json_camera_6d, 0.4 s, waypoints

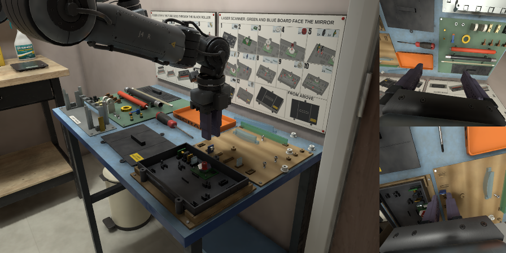R 55 16 742, 3 91 41, 79 -27 54, 20. L -158 -255 935, 20 85 50, -53 -34 78, 94. Base. Camera 385, -3 -91 -41
{"right": {"position": [0.055, 0.016, 0.742], "rotation": [-0.608, -0.311, 0.731, 0.793, -0.274, 0.543], "gripper": 0.020}, "left": {"position": [-0.158, -0.255, 0.935], "rotation": [-0.828, 0.413, -0.379, -0.526, -0.336, 0.782], "gripper": 0.094}, "base": [0.000, 0.000, 0.000]}

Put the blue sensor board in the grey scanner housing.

{"right": {"position": [0.057, 0.051, 0.757], "rotation": [-0.633, -0.301, 0.713, 0.773, -0.284, 0.567], "gripper": 0.028}, "left": {"position": [-0.158, -0.255, 0.935], "rotation": [-0.828, 0.413, -0.379, -0.526, -0.336, 0.782], "gripper": 0.094}, "base": [0.000, 0.000, 0.000]}
